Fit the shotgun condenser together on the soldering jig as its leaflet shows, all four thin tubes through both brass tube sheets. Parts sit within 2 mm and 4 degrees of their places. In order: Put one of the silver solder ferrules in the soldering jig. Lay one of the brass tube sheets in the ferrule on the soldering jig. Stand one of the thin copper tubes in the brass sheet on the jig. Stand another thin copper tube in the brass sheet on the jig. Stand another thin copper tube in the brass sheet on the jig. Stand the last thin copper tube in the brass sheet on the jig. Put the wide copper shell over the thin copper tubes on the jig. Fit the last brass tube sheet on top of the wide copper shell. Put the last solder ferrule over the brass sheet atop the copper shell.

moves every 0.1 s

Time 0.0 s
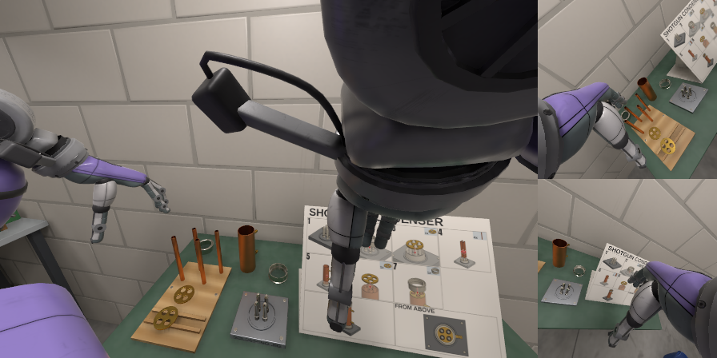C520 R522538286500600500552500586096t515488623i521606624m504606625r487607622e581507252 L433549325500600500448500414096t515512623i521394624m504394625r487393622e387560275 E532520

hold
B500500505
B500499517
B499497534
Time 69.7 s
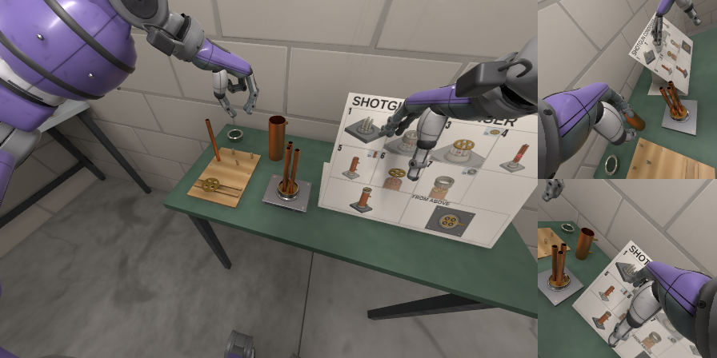C550 R562555319500600500503500600096t515488623i521606624m504606625r487607622e618521246 L484553354506600504412507453020t515471624i524435625m506435625r490459566e404536303 E517550

L454501529
L456505529499500501500e492497493
L460513526
L464523523
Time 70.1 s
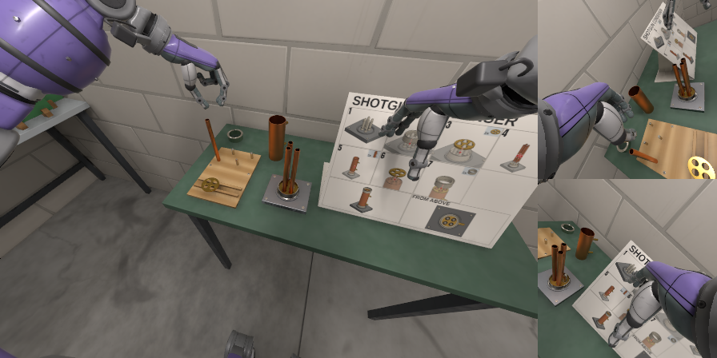C550 R562555319500600500503500600096t515488623i521606624m504606625r487607622e618521246 L466555365505600503412506453020t515471624i524435625m506435625r490459566e400535300 E517550

L473527516
L483523510
L494515505500500501500
L499510502
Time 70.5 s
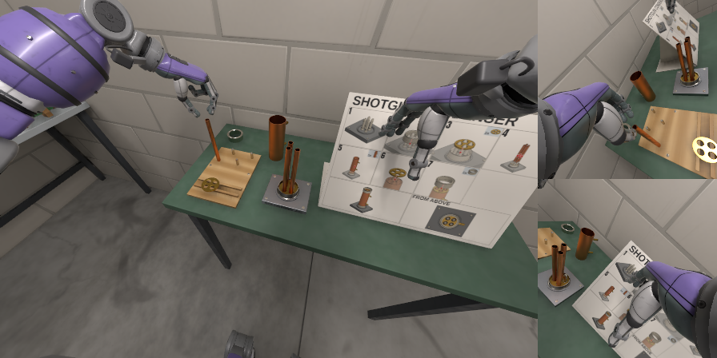C550 R562554319500600500503500600096t515488623i521606624m504606625r487607622e619521246 L458564370505600503412505453020t515471624i524435625m506435625r490459566e399538299 E517550

L501505500
L501502500
hold
hold
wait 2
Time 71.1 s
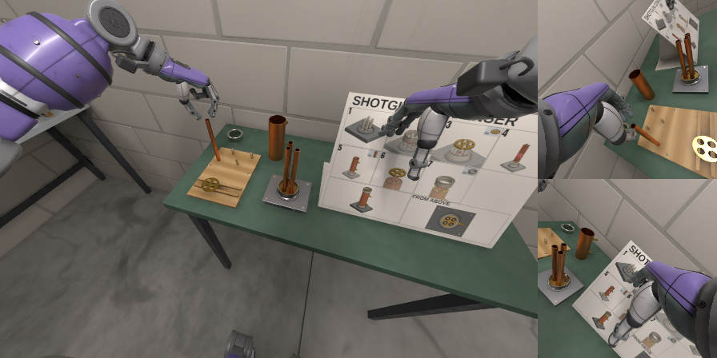C550 R562555319500600500503500600096t515488623i521606624m504606625r487607622e618521246 L458565370504600503412505453020t515471624i524435625m506435625r490459566e399538299 E517550

L500507500
L500513500
L501517500
L501514500
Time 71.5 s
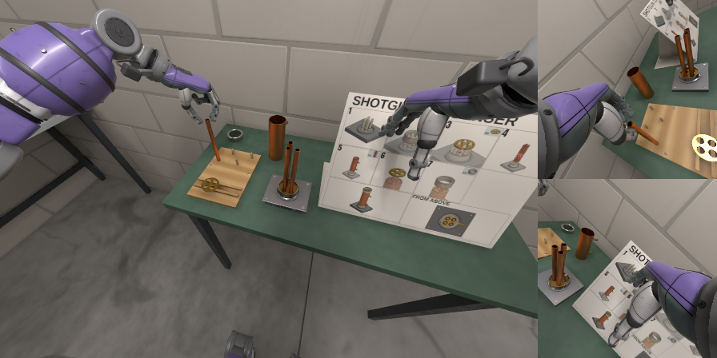C550 R562555319500600500503500600096t515488623i521606624m504606625r487607622e618521246 L458569370504600503412505453020t515471624i524435625m506435625r490459566e399540298 E517550

L501509500
hold
hold
hold
Lt500496500i500504500m500505500
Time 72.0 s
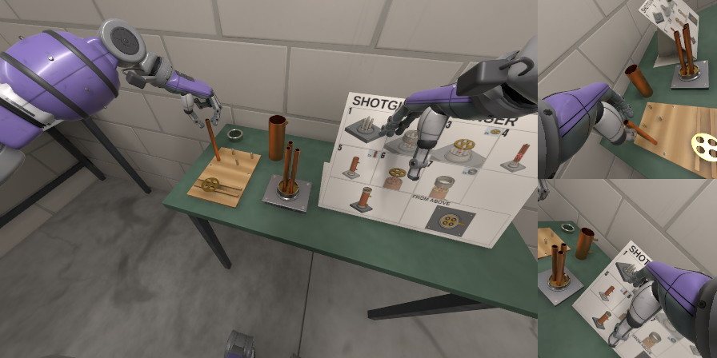C550 R562555319500600500503500600096t515488623i521606624m504606625r487607622e618521246 L458572370504600503412505453020t515471624i524435625m506435625r490459566e399540298 E517550

hold
Li499504500m500505499
Lt500497500i499504500m500506499
Lt500497500i500504500m500505500
